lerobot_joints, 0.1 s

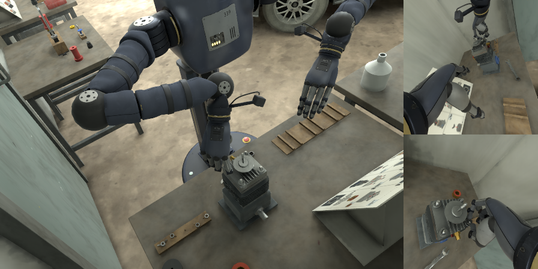R joints 95 51 -103 131 55 -102 124, 453 -235 208, 0 0 -100, 71 -71 0, 0, tips 10 37 106, 26 57 108, 7 45 71, -10 41 63, -22 41 57. L joints 84 57 -87 126 82 -43 9, 440 75 248, 3 -19 -98, -47 87 -18, 96, tips 15 14 122, 21 -109 123, 4 -109 124, -13 -109 121, -28 -107 100. Torso joints 699. Base. Camera 896 -456 894, -63 25 -74, 52 84 -16
{"right_j1.pos": 94.9, "right_j2.pos": 51.1, "right_j3.pos": -103.4, "right_j4.pos": 130.6, "right_j5.pos": 55.4, "right_j6.pos": -101.9, "right_j7.pos": 123.7, "right_grip.pos": 0, "right_thumb_x.pos": 9.9, "right_thumb_y.pos": 37.2, "right_thumb_z.pos": 106.0, "right_index_x.pos": 26.1, "right_index_y.pos": 56.7, "right_index_z.pos": 107.9, "right_middle_x.pos": 6.7, "right_middle_y.pos": 44.8, "right_middle_z.pos": 71.4, "right_ring_x.pos": -10.2, "right_ring_y.pos": 40.8, "right_ring_z.pos": 63.5, "right_little_x.pos": -21.8, "right_little_y.pos": 40.6, "right_little_z.pos": 57.2, "left_j1.pos": 83.5, "left_j2.pos": 56.9, "left_j3.pos": -86.6, "left_j4.pos": 125.6, "left_j5.pos": 82.3, "left_j6.pos": -43.0, "left_j7.pos": 9.3, "left_grip.pos": 100, "left_thumb_x.pos": 15.3, "left_thumb_y.pos": 14.4, "left_thumb_z.pos": 121.7, "left_index_x.pos": 21.3, "left_index_y.pos": -108.5, "left_index_z.pos": 123.1, "left_middle_x.pos": 3.7, "left_middle_y.pos": -108.9, "left_middle_z.pos": 123.9, "left_ring_x.pos": -12.8, "left_ring_y.pos": -109.4, "left_ring_z.pos": 120.8, "left_little_x.pos": -27.9, "left_little_y.pos": -106.8, "left_little_z.pos": 100.0, "t1.pos": 699.3, "forward.pos": 0.0, "left.pos": 0.0, "turn_left.pos": 0.0}

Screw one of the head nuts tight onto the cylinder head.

{"right_j1.pos": 94.8, "right_j2.pos": 51.0, "right_j3.pos": -103.5, "right_j4.pos": 130.6, "right_j5.pos": 55.4, "right_j6.pos": -101.9, "right_j7.pos": 123.8, "right_grip.pos": 0, "right_thumb_x.pos": 16.0, "right_thumb_y.pos": 39.6, "right_thumb_z.pos": 104.0, "right_index_x.pos": 21.6, "right_index_y.pos": 53.7, "right_index_z.pos": 105.8, "right_middle_x.pos": 6.7, "right_middle_y.pos": 44.8, "right_middle_z.pos": 71.0, "right_ring_x.pos": -10.3, "right_ring_y.pos": 40.7, "right_ring_z.pos": 63.2, "right_little_x.pos": -21.4, "right_little_y.pos": 40.6, "right_little_z.pos": 56.8, "left_j1.pos": 83.5, "left_j2.pos": 56.9, "left_j3.pos": -86.6, "left_j4.pos": 125.6, "left_j5.pos": 82.3, "left_j6.pos": -43.0, "left_j7.pos": 9.3, "left_grip.pos": 100, "left_thumb_x.pos": 15.4, "left_thumb_y.pos": 14.5, "left_thumb_z.pos": 121.7, "left_index_x.pos": 21.4, "left_index_y.pos": -108.5, "left_index_z.pos": 123.2, "left_middle_x.pos": 3.7, "left_middle_y.pos": -108.9, "left_middle_z.pos": 123.8, "left_ring_x.pos": -12.8, "left_ring_y.pos": -109.6, "left_ring_z.pos": 120.7, "left_little_x.pos": -28.1, "left_little_y.pos": -107.2, "left_little_z.pos": 99.4, "t1.pos": 699.2, "forward.pos": 0.1, "left.pos": 0.0, "turn_left.pos": 0.0}
